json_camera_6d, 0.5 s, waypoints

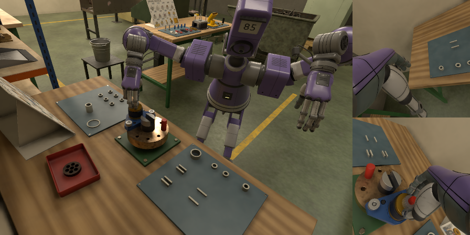R -164 -62 814, -9 79 60, -9 60 -80, 35, tips 15 22 125, 24 72 126, 7 72 126, -10 40 66. L 388 -7 640, -8 80 60, 34 -54 77, 96, tips 15 12 123, 21 -106 124, 4 -106 125, -13 -107 122. Base. Camera 604, 8 -80 -60
{"right": {"position": [-0.164, -0.062, 0.814], "rotation": [0.992, 0.123, -0.020, -0.091, 0.598, -0.796], "gripper": 0.035, "thumb": [0.015, 0.022, 0.125], "index": [0.024, 0.072, 0.126], "middle": [0.007, 0.072, 0.126], "ring": [-0.010, 0.040, 0.066]}, "left": {"position": [0.388, -0.007, 0.640], "rotation": [-0.938, -0.265, 0.226, 0.339, -0.544, 0.768], "gripper": 0.096, "thumb": [0.015, 0.012, 0.123], "index": [0.021, -0.106, 0.124], "middle": [0.004, -0.106, 0.125], "ring": [-0.013, -0.107, 0.122]}, "base": [0.000, 0.000, 0.000]}

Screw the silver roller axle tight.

{"right": {"position": [-0.165, -0.062, 0.814], "rotation": [0.707, -0.379, 0.597, 0.703, 0.467, -0.536], "gripper": 0.012, "thumb": [0.015, 0.027, 0.125], "index": [0.024, 0.064, 0.125], "middle": [0.007, 0.066, 0.126], "ring": [-0.010, 0.040, 0.065]}, "left": {"position": [0.388, -0.007, 0.640], "rotation": [-0.938, -0.264, 0.226, 0.339, -0.544, 0.768], "gripper": 0.096, "thumb": [0.015, 0.012, 0.123], "index": [0.021, -0.106, 0.124], "middle": [0.004, -0.106, 0.125], "ring": [-0.013, -0.107, 0.122]}, "base": [0.000, 0.000, 0.000]}
